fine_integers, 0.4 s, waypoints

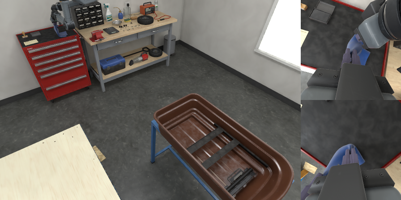R 607 82 1083, 23 13 -97, 50 -87 0, 4. L 537 131 1122, 65 -16 -75, -23 -97 1, 8. Base. Camera -1779 1496 2049, 40 -62 -68, -84 -55 0
60737,8209,108315,-29460,-7837,-3893,394,53672,13076,112220,28366,-3188,10819,753,0,0,0

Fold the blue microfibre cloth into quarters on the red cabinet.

61888,10926,105651,-28488,-8020,-6441,161,54059,15815,107726,28447,-2540,11334,666,4,6,1
